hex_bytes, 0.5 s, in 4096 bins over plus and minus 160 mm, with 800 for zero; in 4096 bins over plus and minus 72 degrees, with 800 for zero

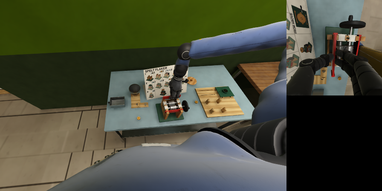R 228 704 455, 1 99 -11, 12 -11 -99, 1, tips 0 -12 176, 15 11 178, -15 12 178. Base. Camera 895, 0 84 54, 100 0 0

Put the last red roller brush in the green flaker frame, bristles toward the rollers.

8017E6834800800800FFF800800800800800800800800800800800800
